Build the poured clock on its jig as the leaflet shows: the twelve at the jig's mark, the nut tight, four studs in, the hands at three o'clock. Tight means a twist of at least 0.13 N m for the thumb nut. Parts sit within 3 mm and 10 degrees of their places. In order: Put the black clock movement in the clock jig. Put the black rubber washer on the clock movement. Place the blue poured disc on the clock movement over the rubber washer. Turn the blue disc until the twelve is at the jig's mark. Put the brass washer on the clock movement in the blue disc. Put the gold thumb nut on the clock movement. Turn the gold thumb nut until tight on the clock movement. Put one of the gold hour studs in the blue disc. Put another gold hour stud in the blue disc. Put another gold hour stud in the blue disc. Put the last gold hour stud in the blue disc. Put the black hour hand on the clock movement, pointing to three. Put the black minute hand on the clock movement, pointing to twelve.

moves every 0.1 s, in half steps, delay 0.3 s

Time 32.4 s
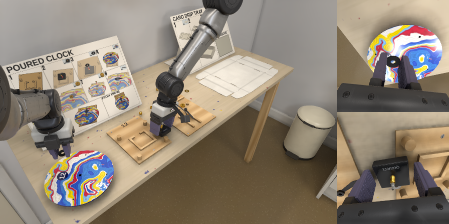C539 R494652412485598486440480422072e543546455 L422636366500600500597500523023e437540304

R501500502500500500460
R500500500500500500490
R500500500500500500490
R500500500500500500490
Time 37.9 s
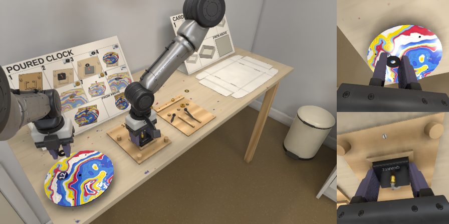C539 R478652399500600501428501431055e526551436 L422636366500600500597500523023e437540304

hold
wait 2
R498478501 L508484505
R499458503 L519470512
R512440517500490500500 L548470527
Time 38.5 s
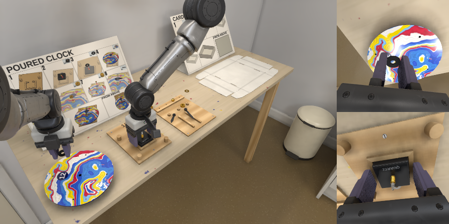C539 R478652399500600501428501431069e526551436 L422636366500600500597500523023e437540304

R526438537500476500500 L573482544
R544452563500462500500 L588492555
R555474580499454498500e547488600 L591496557
R560488589499450498500e539484609 L589500553
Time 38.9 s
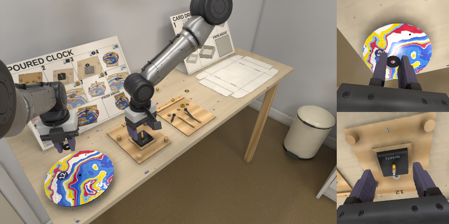C539 R480641402500600501433500426069e535549441 L430631371500600500597500523023e443540304

R563494592500450500500e535476609 L590504555
R563496592500450500500e530470606 L590508555
R561498593500452500500 L592510554
R557498592500450500500 L587512553
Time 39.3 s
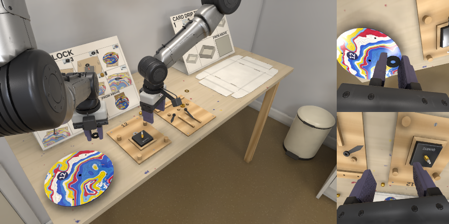C539 R491637419500600500461500408069e544545462 L449631383500600500597500523023e455543312

R558498590500450500500 L585516552
R554496585500452500500 L581522547
R553496581500456500500 L572528540
R542498563500466500500 L546532526
